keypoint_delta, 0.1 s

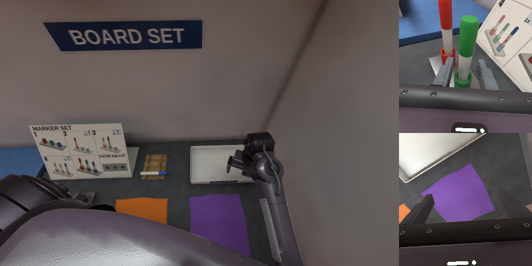R 172 609 275, 0 100 0, 93 0 -37, 110. L -625 777 245, -83 34 44, 47 0 88, 40. Base. Camera 1651, 0 79 62, 100 0 0

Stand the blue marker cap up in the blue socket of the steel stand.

R500500499 L500500499 B500500500
